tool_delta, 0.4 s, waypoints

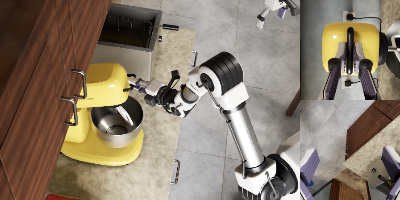R 508 1255 1391, 0 100 0, -82 0 -58, 96. L 6 1319 1126, -72 29 63, 32 94 -6, 10. Camera 1708, 4 78 62, 100 -5 0

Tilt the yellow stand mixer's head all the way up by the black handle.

R499501500500500500500 L488433518495500496490
